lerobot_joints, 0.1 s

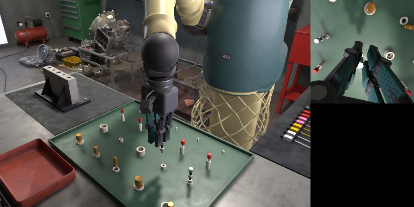R joints 130 -3 28 77 -23 -58 43, 851 48 122, 0 0 -100, -16 -99 0, 12. Torso joints 582. Camera 1322 344 522, -74 -48 -48, -55 84 0
{"j1.pos": 129.6, "j2.pos": -3.1, "j3.pos": 28.0, "j4.pos": 76.9, "j5.pos": -22.9, "j6.pos": -57.7, "j7.pos": 42.9, "grip.pos": 11, "t1.pos": 581.7}

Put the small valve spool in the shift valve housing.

{"j1.pos": 130.6, "j2.pos": -1.0, "j3.pos": 27.3, "j4.pos": 79.5, "j5.pos": -23.7, "j6.pos": -56.6, "j7.pos": 42.1, "grip.pos": 6, "t1.pos": 582.9}
